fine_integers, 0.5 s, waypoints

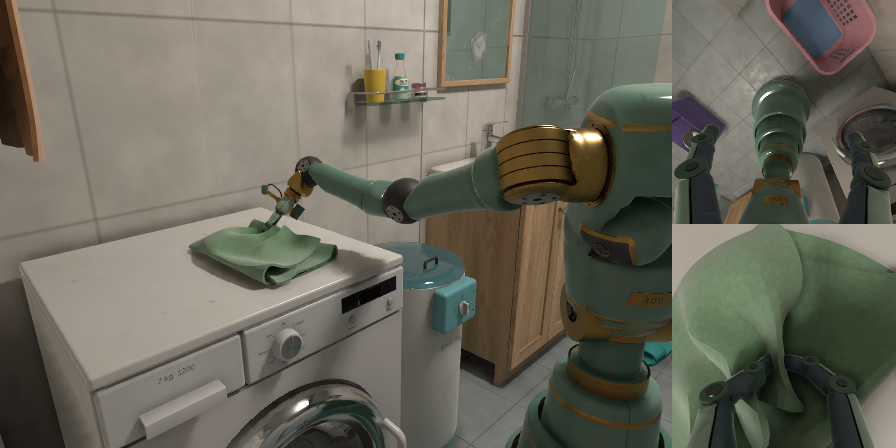R -249 -634 877, 26 -60 -75, -95 -5 -30, 2, tips 0 -10 95, 0 3 93. L 358 -3 1022, 0 0 -100, 0 -100 0, 83, tips 0 50 96, 0 -49 97. Camera 711 -394 1204, -95 -8 -30, -7 100 -3
-24919,-63404,87664,18799,-19883,9652,217,0,-992,9496,0,315,9318,35756,-346,102165,-31397,-6,34,8320,0,4966,9636,0,-4934,9671

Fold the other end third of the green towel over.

-25355,-63657,88806,18326,-19555,9184,0,0,1478,7817,0,-2444,6939,35742,-352,102172,-31406,-6,17,8320,0,4966,9636,0,-4934,9671
